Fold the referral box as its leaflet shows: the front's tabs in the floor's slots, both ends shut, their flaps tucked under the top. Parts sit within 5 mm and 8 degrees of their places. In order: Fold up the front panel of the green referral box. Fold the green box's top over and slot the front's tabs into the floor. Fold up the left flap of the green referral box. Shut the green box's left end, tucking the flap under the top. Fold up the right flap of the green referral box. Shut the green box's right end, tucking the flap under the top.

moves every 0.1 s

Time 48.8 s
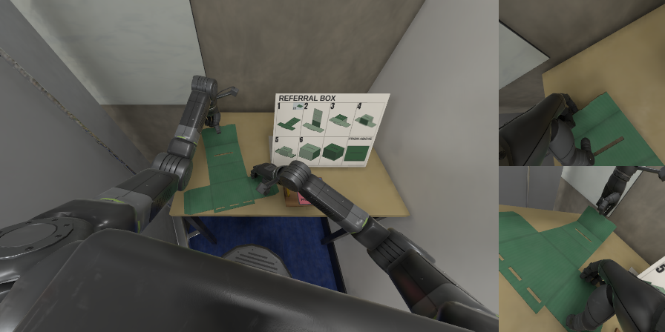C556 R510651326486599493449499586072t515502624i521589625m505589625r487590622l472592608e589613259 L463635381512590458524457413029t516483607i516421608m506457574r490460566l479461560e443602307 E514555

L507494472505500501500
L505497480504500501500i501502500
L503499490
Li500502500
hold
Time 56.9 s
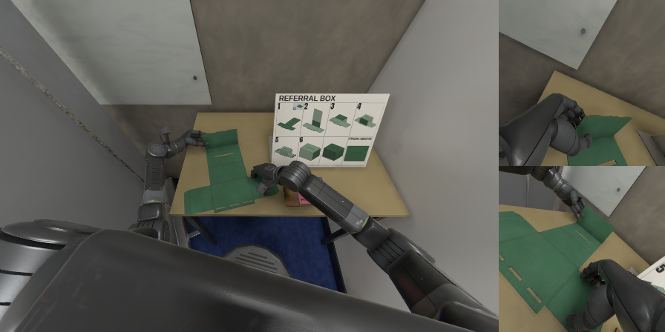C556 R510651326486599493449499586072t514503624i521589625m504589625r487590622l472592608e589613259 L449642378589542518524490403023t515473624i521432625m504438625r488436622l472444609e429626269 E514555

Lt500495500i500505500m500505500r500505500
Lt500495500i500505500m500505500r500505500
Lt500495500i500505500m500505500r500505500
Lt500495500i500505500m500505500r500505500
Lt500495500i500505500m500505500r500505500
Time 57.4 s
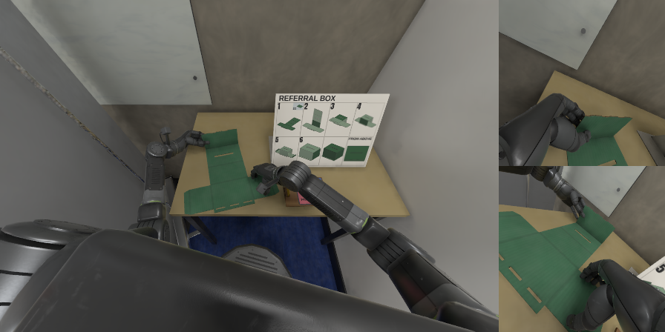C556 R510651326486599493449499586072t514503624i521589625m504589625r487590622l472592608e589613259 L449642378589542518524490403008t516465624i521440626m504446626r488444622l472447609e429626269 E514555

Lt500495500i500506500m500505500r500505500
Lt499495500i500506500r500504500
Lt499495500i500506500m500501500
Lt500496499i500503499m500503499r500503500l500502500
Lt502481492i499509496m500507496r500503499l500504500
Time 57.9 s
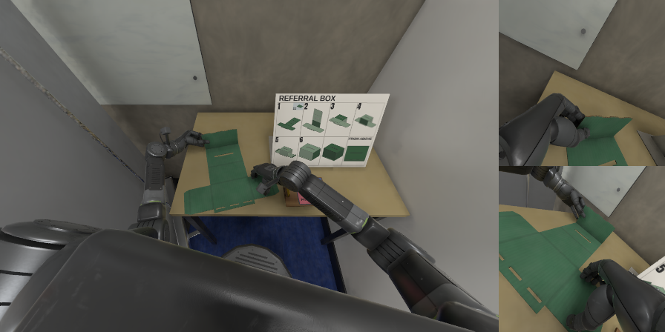C556 R510651326486599493449499586072t514503624i521589625m504589625r487590622l472592608e589613259 L449642378589542518524490403000t515461625i521447625m504448626r487448622l472448609e429626269 E514555

Lt504467482i499516491m501512493r501506497
Lt506461477i499519490m501514492r501507497
Lt505463478
L501499499501500500500t504466481i498518491r501506497
L502496497505500501500t503471485i499515493m497511494
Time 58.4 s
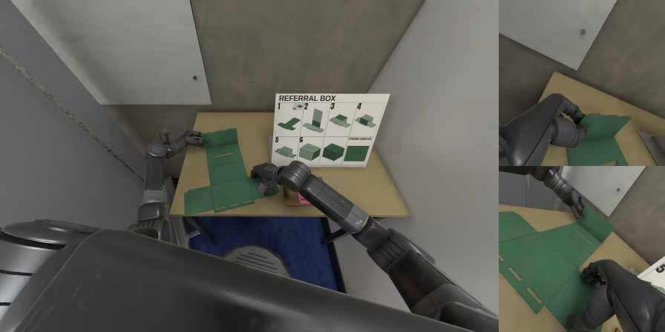C556 R510651326486599493449499586072t514502624i521589625m504589625r487590622l472592608e589613259 L449642378589542519524492403000t517459624i521448625m508449626r487450622l472451609e429626268 E514555

L503493494509500501500t502475488i499512495m497510495r501505498
L504489490513500502500t502477490r501504498
L505484487517500502500t502479491i500511495m500510495
L506479483521500503500t502481492i500510496e501506474
L506474480524500503500i500509496m500509495r501504498e493505470
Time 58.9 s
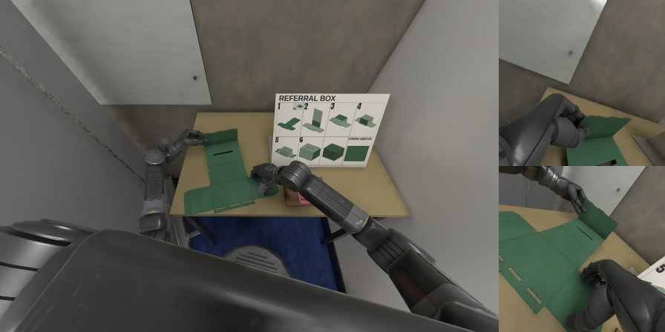C556 R510651326486599493449499586072t514502624i521589625m505589625r487590622l472592608e589613259 L450635373587539530524519405000t515460624i521448625m503448626r487448622l472451609e431628261 E514555

L507472477526501503500t502481492i500508497m501509496e492504470
L508473476526503502500t502482493e498503475
L509476476526505499500i499507497e502502481
L509479476526508497500e503501488
L509482475527510496500m501508496r500504498e502501494
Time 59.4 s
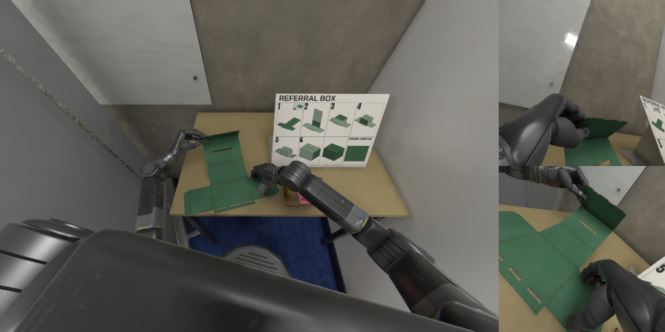C556 R510651326486599493449499586072t514502624i521589625m504589625r487590622l472592608e589613259 L453622363589526538517558420000t515460624i521448625m503449626r488449621l472451609e430629251 E514555

L508483475528511496500i499506498e499500499
L508486474527512496500r500503499l500501500e499500502
L509487473527513498500r501502500e500500507
L509489473525516503500
L509490474523517509500
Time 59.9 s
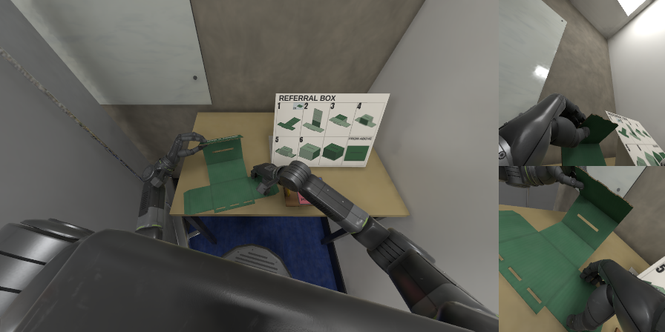C556 R510651326486599493449499586072t514502624i521589625m504589625r487590622l472592608e589613259 L457614349596512526503587450000t515460624i521447625m503450625r488451621l472452609e429629252 E514555

L509490472521512516500t502482493i499508496
L509491470521504520500
L510493468520498521500
L511494468520495521500
L511498467520493521500
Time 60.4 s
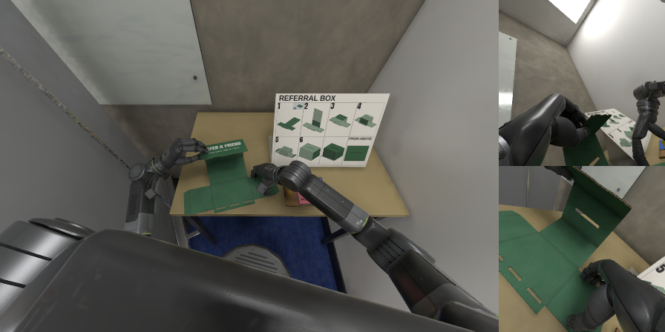C556 R510651326486599493449499586072t514502624i521589625m504589625r487590622l472592608e589613259 L461612335588534532471594481000t515460624i520446625m503450625r488451621l472452609e425628245 E514555

L510501467520492519500e500498459
L509506468521492514500e500495457
L509510470523494510500e495492461
L508513474524504510500e485492480
L507514477524514512500e478493501
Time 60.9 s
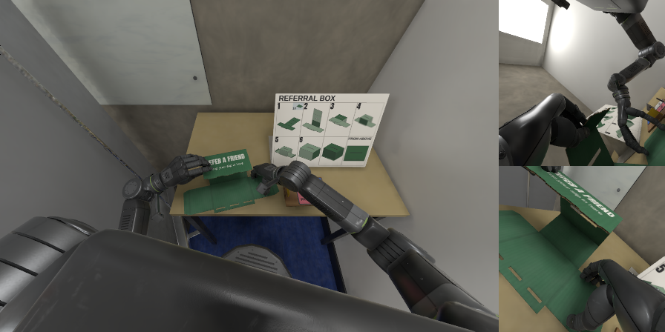C556 R510651327486599493449499586071t514503624i521589625m505590625r487590622l472592608e589613260 L465616321578537550451586513000t516460624i520446625m503449626r488451621l472452609e423626228 E514555

L506514480523520516500
L506513481521522519500
L506515481520522522500
L506516482520520524500t497482492i500511496m501505497
L505518483521517523500
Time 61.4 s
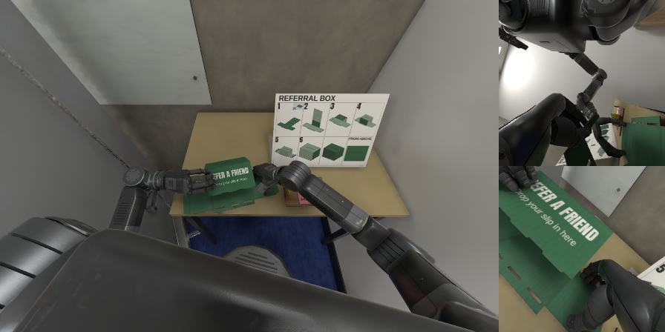C556 R510651326486599493449499586072t514502624i521589625m505589625r487590622l472592608e589613259 L468623310580546538440555558000t521460624i520445625m503449625r488451621l472452609e413623235 E514555

L504519485521513522500t493483492m501506497
L503521485521510522500
L503522486521508522500
L503523487522506520500t494482493i500508497m501508497
L503524489522503517500
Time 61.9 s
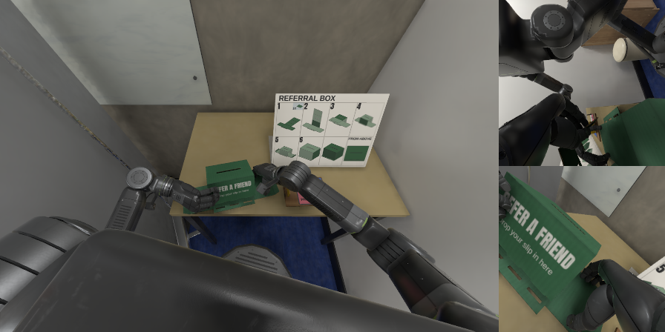C556 R510651326486599493449499586072t514502624i521589625m505589625r487590622l472592608e589613259 L470635303570555545440510579000t517461624i520447625m503448626r488451621l472452609e408620232 E514555

L502521491522500510500
L502516493521498503500
L500509496518498500500
L500504498513498500500
L500501500507498500500
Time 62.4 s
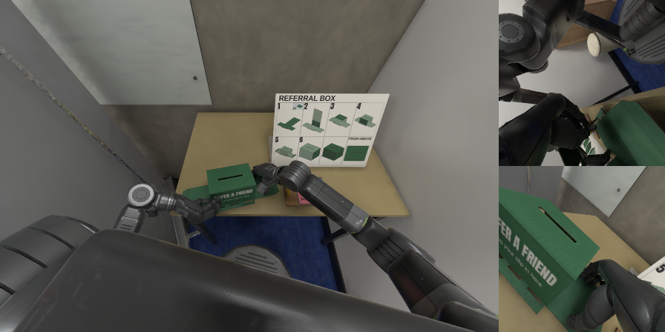C556 R510651327486599493449499586072t514503624i521589625m505589625r487590622l472592608e589613260 L470640301567543560439485578000t516462624i520447625m503448626r488450621l472452609e411619220 E514555

hold
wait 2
Lt496481492i500506497m502509495r500502499
hold
L500499502
hold
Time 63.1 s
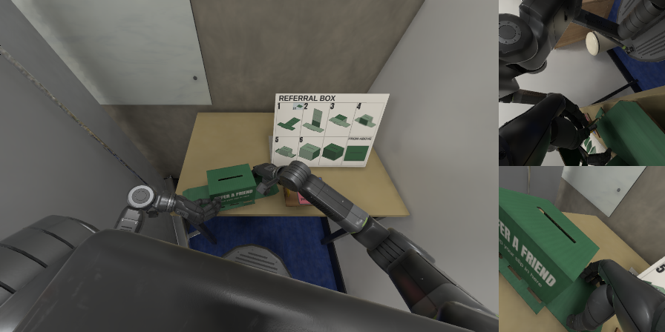C556 R510651327486599493449499586072t514503624i521589625m505589625r487590622l472592608e589613260 L470640301567542561439484578000t516461624i521447624m504447626r488450621l472452609e412619219 E514555

hold
Li500505499
hold
hold
L500503500503499502500
L501507498509499503500
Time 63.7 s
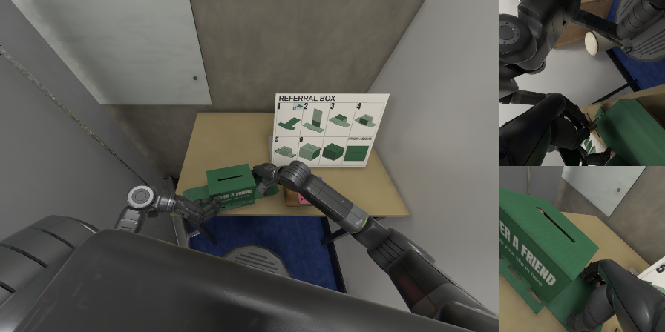C556 R510651327486599493449499586072t514502624i521589625m505589625r487590622l472592608e589613260 L470640301567541562439482577000t516461624i521447625m504447626r488450621l472452609e412618218 E514555

L502508497510499503500
hold
hold
hold
L501500502497499500500r500503498
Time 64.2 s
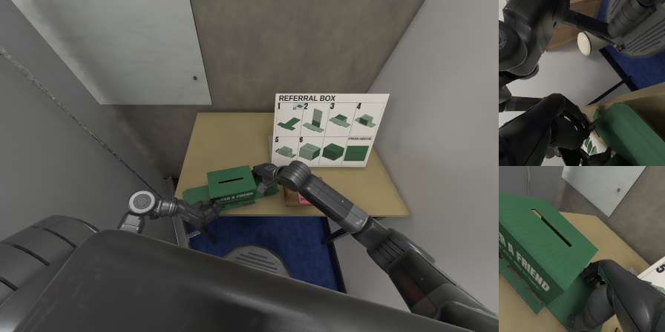C556 R510651327486599493449499586072t514503624i521589625m505589625r487590622l472592608e589613260 L471642300566537565440475576000t515462624i521447625m504447626r488450621l472452609e413618215 E514555

L501501501495499500500
hold
L501500501498499500500
hold
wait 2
L501501501499499500500
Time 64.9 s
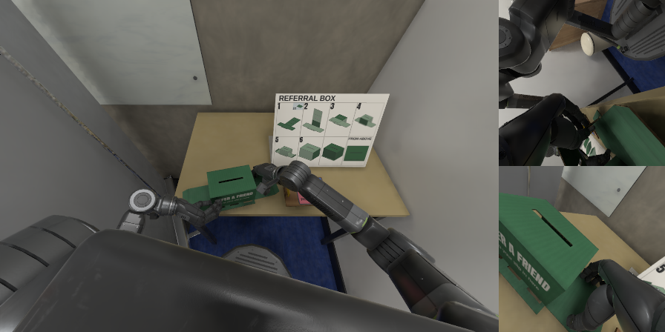C556 R510651327486599493449499586072t514502624i521589625m505589625r487590622l472592608e589613260 L471642300566540563440479577000t515462624i521447625m504447626r487450621l472452609e413618216 E514555

L501501501498499500500
L500503501
L500504501499499500500
L500506501
L500506501
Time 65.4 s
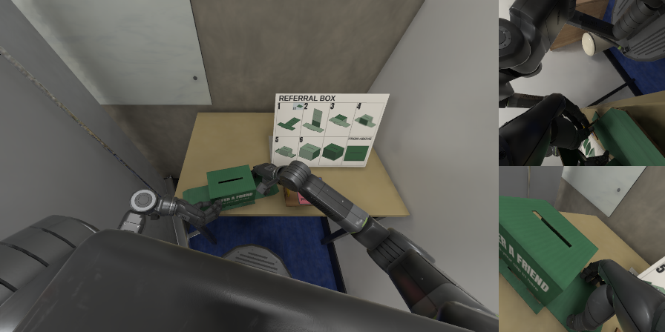C556 R510651327486599493449499586072t514503624i521589625m505589625r487590622l472592608e589613260 L470644300567540563439481577000t515462624i521447625m504447626r487450621l472452609e413618217 E514555

L500505502
L499505502
L500505502
L500505502
L501504502
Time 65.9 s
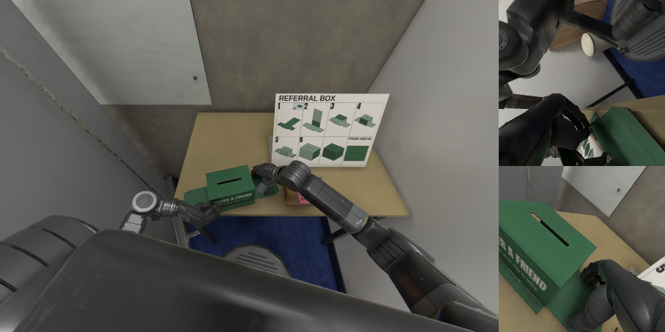C556 R510651327486599493449499586072t514503624i521589625m505589625r487590622l472592608e589613260 L470646300567540563439481577000t515462624i521447625m504448626r487451620l472452609e413618217 E514555

hold
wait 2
L500500502t498490497i500502499m500505498r501502499
L497500501499498502500t501500500i500500501m500501500r500501500
L490497498498494505500t500501500i500499500m500499500r500499500l500499500
R503512497 L483494495497489509500i500501500m500500499r499500500
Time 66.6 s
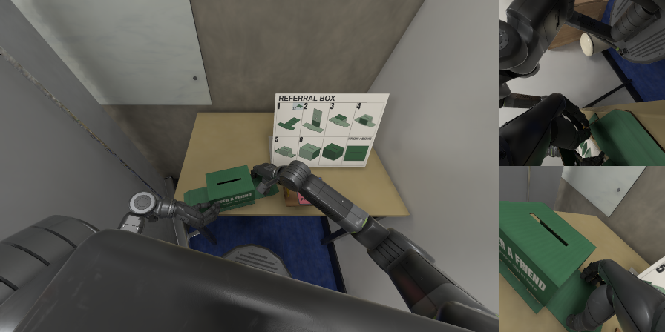C556 R510651327486599492449499586072t514503624i521589625m505589625r487590622l472592608e589613260 L467646300563543565437479575003t515464625i521446626m504446627r487449621l472452609e412617215 E514555

R504502497 L478491491496486511500i500500499m500500499r500500499e500487473
R505489498t501505500i500497500m499498500r500498500l500498501 L476490490495486511500t500501499i500499499m500500499r500499499l500498500e500486474
R505474499500502501500t501510500i500494500m499494500 L479494491491484509500t500507500i500492500m500491500r500491500l500490500e502488478
R504462501501503501500t501519499i500488500m500493500r500494500l500494501 L482498493486482505500t500502500i500496500m500496500r500493501l499490500e504492484
R500459500500505501500t502532495i500482498m500490499 L484502498483479502500t500506500i500493500m500492500r501490501l499489500e507498491
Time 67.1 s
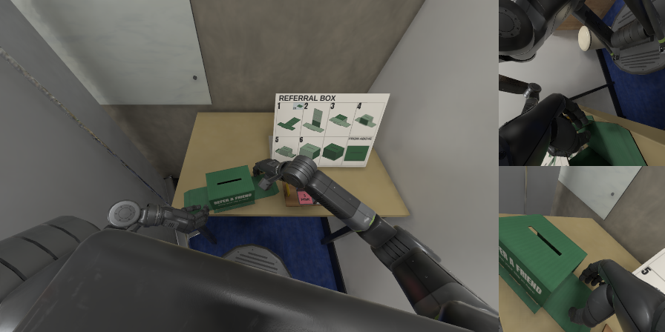C556 R512641325486599493451499587049t516518624i521580625m504584625r487586622l473587610e591611260 L456644295538561570422480560011t515467624i521441625m504441626r487442621l472442609e413612204 E514555

R496459499500505501500t499497500i500500499m500498500 L484502504481476501500t500502500i500497500m500497500r501495501l501493500e508502498
R488460498500506501500i500506500 L484501509480473500500t500508500i500492500m500492500r501491501l500491500e508506503
R480464497500506501500 L484500513479471499500t500503500i500497500m500498500r500497500l501495500e509509507
R470471494499506501500 L485500514479469498500t500507500i500493500m500494500r500493500l500491500e510511510
R463479491499506500500 L485500515479467497500t500502500i500498500m500498500r500498500l500496500e510511511
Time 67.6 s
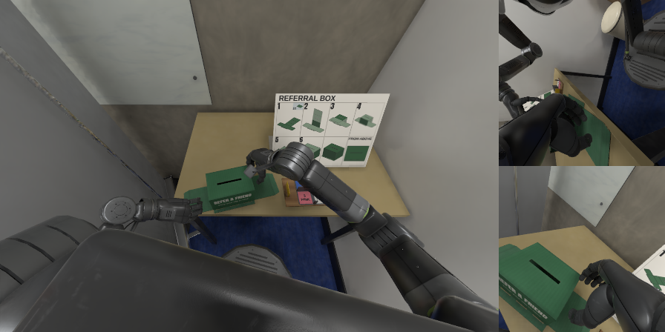C556 R502624323483598494460499592057t515511624i521583625m504583625r487584622l472586609e585609268 L446646299509582557403496522026t515474624i521433625m504433625r488433621l472431609e417615205 E514555

R461492488500504500500 L486501513479465496500t500508500i500493500m500493500r500493500l500492500e501505509
R463501488 L487500512480464494500t500502500i500498500m500498500r500498500l500498500e501505508
R471509490 L489499510481464493500t500507500i500493500m500493500r500493500l500493500e500502505
R479512494 L491499508482464492500t500502500i500497500m500498500r500498500l500498500e504503503
R489512497 L494499507483464492500t500507500i500492500m500493500r500493500l500493500e501501501
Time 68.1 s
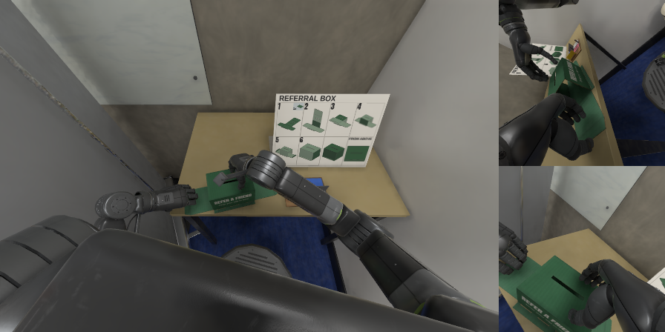C556 R488626318483599495462498593057t515511624i521583625m504583625r487584622l472586609e572612270 L439647303495596528407505464039t515481624i521426625m504427626r488426622l472424610e418617209 E514555

R496513499 L495500507485465491500t500501500i500498500m500498500r500498500l500498500e501501500
R501511500 L497499509487466490500t500506500i500494500m500493500r500493500l500493500e497499500
R502510500 L497499509489468490500t500502500i500499500m500498500r500498500l500498500e503502501
R502511501 L498499509490471491500t500507500i500493500m500493500r500493500l500493500e502501501
R502513501 L499499508492475491500t500507500i500493500m500493500r500493500l501496500e506503501
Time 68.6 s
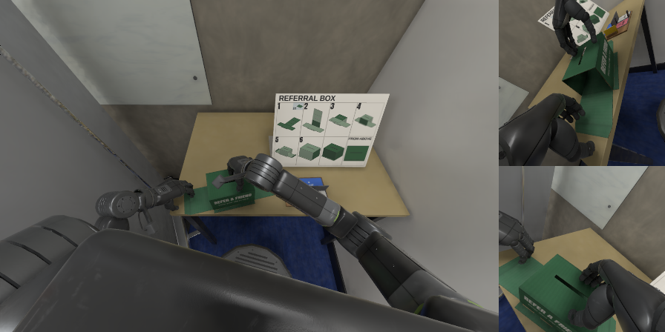C556 R487628319483598495462498593057t515510624i521583625m504583625r487584622l472586609e571613270 L437647306502600507439506421054t515487624i521419625m504419626r487418622l472415610e418618210 E514555

R502514501 L500498506495484494500r500494500e504502500
Ll500498500e504502499
Rt501501501
Rm500501501
hold
Rt501502501 Lt500501500i499499500m500501499l500498499
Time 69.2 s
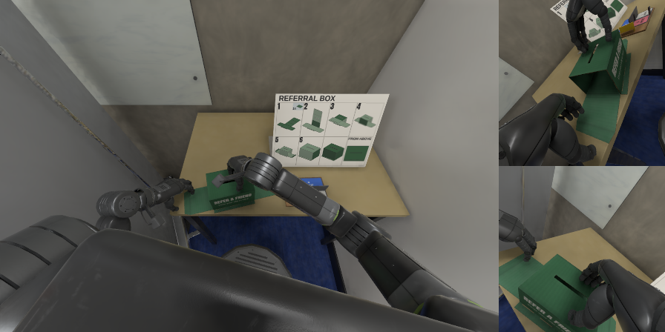C556 R487628319483598494462499593058t515510624i521583625m504582625r487584622l472586609e571612270 L437647307505600504448506415063t515492624i521415625m504414626r487414622l472412610e419619211 E514555

Lt500505501i498494501m500512496r500506499
L501500501t500512501i496487501m501530481r501527489l503519500
Lt500517499i495485499m501537464r502544466l506544487
Rm500502501 Lt500515498i496487498m502528460r502537450l507549463
Lm501513472r502518458l504528452
